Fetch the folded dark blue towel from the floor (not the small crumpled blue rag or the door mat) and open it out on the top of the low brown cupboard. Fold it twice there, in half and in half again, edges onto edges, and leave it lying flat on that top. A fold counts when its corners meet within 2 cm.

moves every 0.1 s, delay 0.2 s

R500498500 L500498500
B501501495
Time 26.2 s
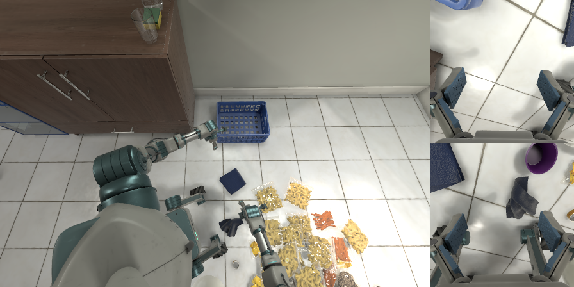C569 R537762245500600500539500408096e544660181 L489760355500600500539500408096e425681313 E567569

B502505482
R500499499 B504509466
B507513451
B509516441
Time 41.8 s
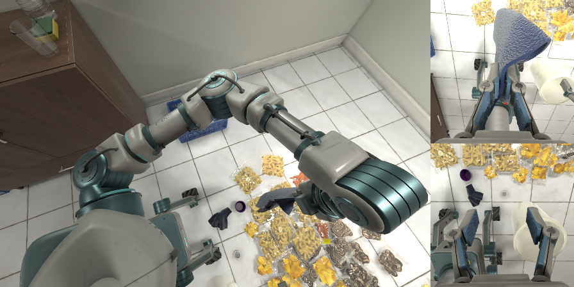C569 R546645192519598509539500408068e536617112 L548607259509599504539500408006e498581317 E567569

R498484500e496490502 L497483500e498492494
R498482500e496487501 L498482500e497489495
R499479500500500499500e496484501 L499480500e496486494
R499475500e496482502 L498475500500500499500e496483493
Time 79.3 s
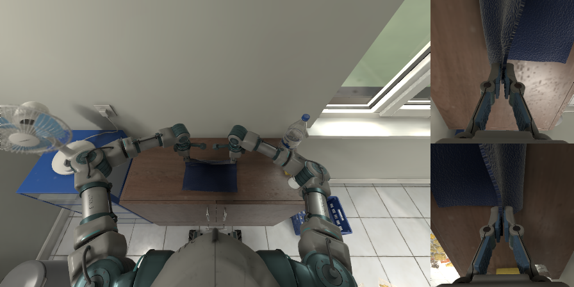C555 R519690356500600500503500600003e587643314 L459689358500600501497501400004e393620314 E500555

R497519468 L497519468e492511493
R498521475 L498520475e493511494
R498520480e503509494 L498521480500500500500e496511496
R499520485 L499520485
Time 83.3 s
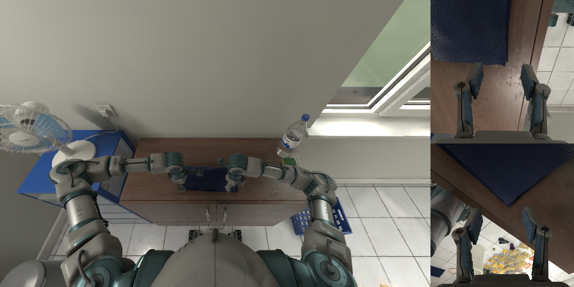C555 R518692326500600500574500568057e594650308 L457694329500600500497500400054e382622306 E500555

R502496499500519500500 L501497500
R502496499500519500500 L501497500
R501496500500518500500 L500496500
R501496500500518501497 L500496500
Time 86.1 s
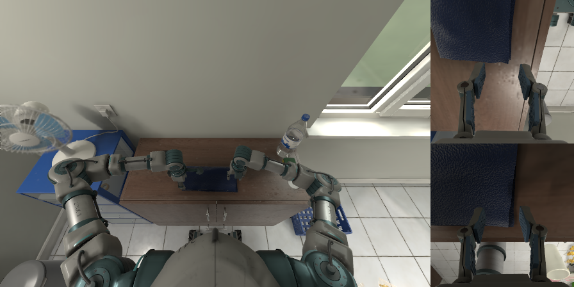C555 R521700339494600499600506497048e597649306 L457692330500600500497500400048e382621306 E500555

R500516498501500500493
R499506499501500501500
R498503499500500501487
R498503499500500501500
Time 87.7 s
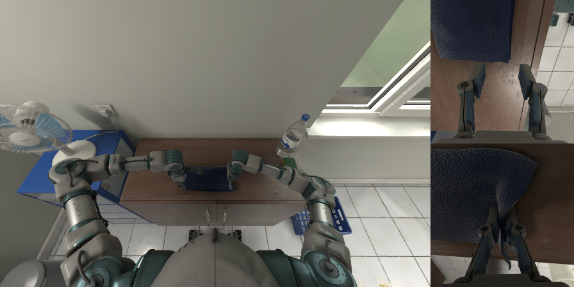C555 R516709341489599501599511498008e594655306 L457692330500600500497500400048e382621306 E500555

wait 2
R490486498500500499500e491493510 L488496501
R479469498500500497500 L475493502
R470461499500500496500 L463491503
R465463499500500496500 L455490503
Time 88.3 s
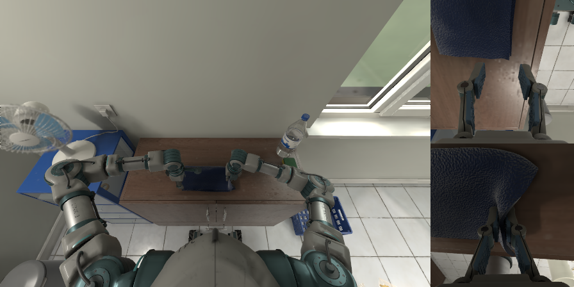C555 R513705340490599500599510498008e593653306 L453691330500600500497500400048e380620304 E500555

R460469499500500496500 L452489502
R456476499500500496500 L453489503
R455485499500500496500 L456489503
R456493499500500497500 L460490503e485494475
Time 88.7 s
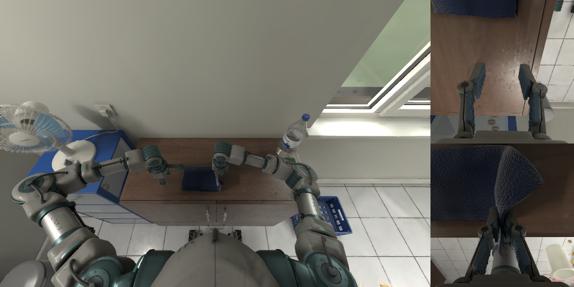C555 R498691340496600500600504498008e579648316 L434687332501600500497500400048e369618292 E500555

R459502499500500498500 L467491503e489495480
R462509499 L476493502e494497488
R468515499 L488496500
R473518500
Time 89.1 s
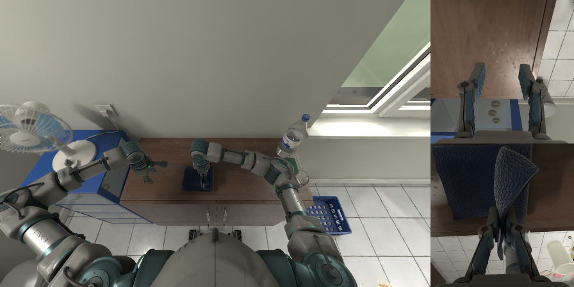C555 R479690341501600500600499497008e558646321 L418684334501600500497500400048e362617280 E500555

R479519500e477503496
R484520499 L502498499
R488519499
R491517499
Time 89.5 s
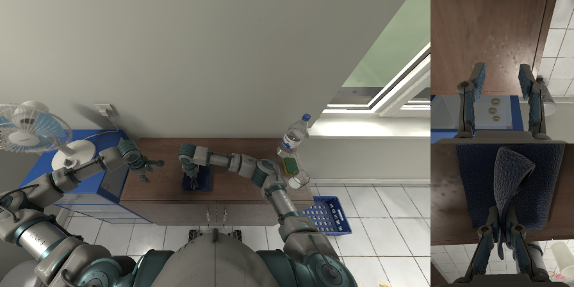C555 R468698341501600499600499497008e546647320 L416683334500600500497500400048e361615277 E500555

R496510499
hold
hold
hold
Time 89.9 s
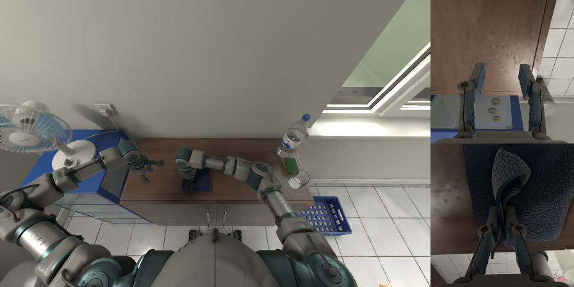C555 R464704341500600500600500498008e541650318 L416683334500600500497500400048e361615278 E500555

hold
R501500500500500500508
hold
hold
hold
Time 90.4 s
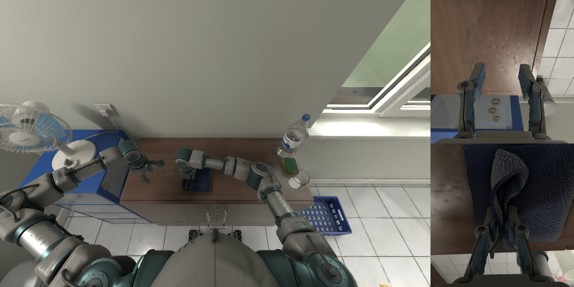C555 R464705341500600500600500498016e541650318 L416683334500600500497500400048e361615278 E500555

R501498499500500500522
R497499499
R492499499500500500536
R489499499
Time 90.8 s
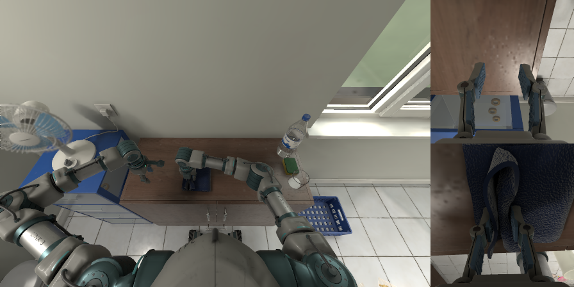C555 R463705341500600500600500498038e540650318 L416683334500600500497500400048e361615278 E500555

R488498499
R487495499
R486490499
R493478499
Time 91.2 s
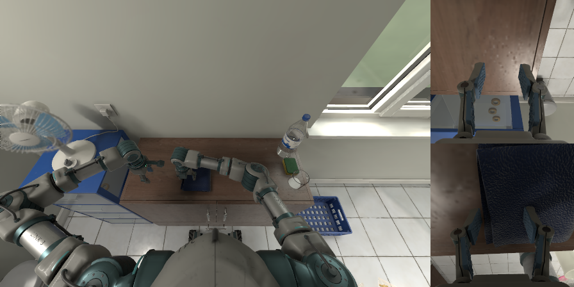C555 R458705341501600499600499498060e536649317 L416683334500600500497500400048e361615278 E500555

R501466498
R506466493
R508471488e507490505
R509475485e507491505
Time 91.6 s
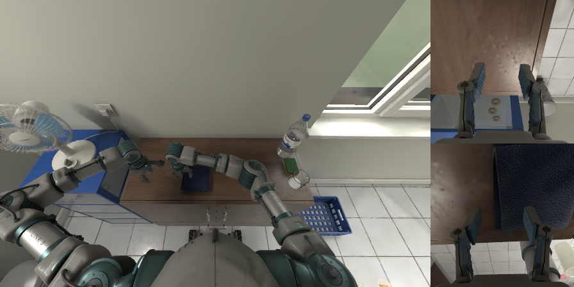C555 R456694341500600500600500498060e533645318 L417683334500600500497500400048e361615278 E500555

R508475484e506491504
R508479479e507489505
R508481473e508485506
R509483471e508482507
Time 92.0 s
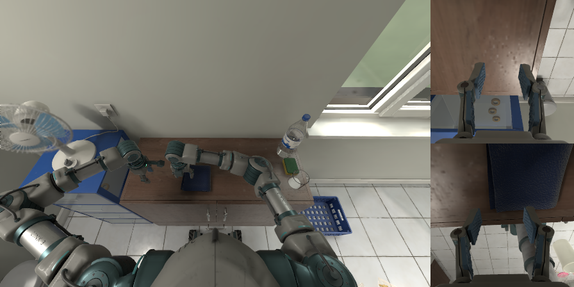C555 R459684334500600500600500498060e537642320 L417683334500600500497500400048e361615278 E500555

R508484471e505484505
R506490481e501492502
R503496492e498498500
Re498499500
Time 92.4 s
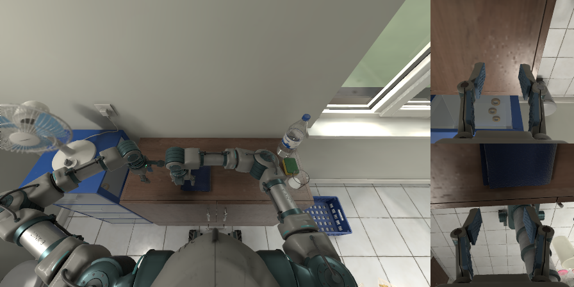C555 R462677323500600500600500498060e541635323 L417683334500600500497500400048e361616278 E500555

hold
hold
R501498499
hold
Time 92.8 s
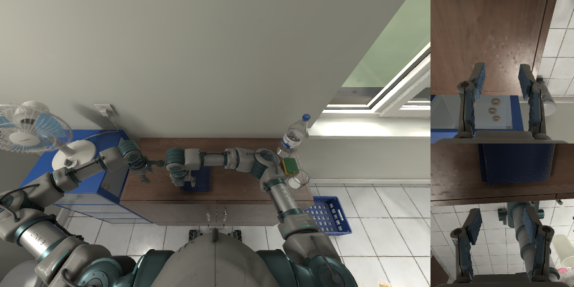C555 R462677322500600500600500498060e542634323 L416683334500600500497500400048e361615278 E500555

hold
hold
hold
hold
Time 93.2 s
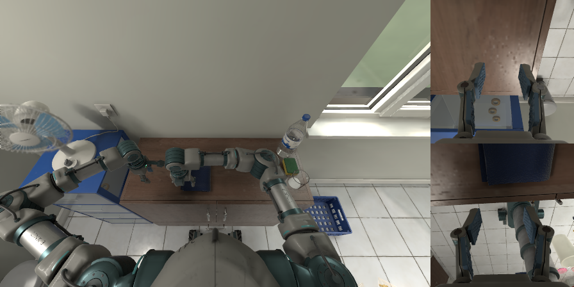C555 R462677322500600500600500498060e541634323 L416683334500600500497500400048e361615278 E500555

hold
hold
hold
hold
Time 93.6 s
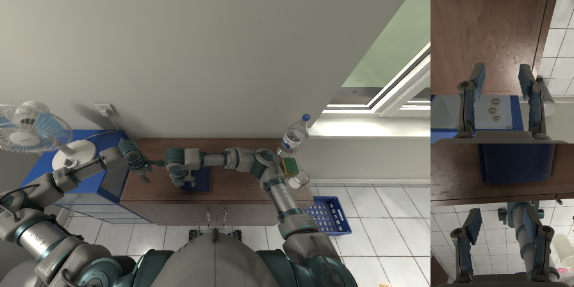C555 R462677322500600500600500498060e541634323 L416683334500600500497500400048e361615278 E500555

done
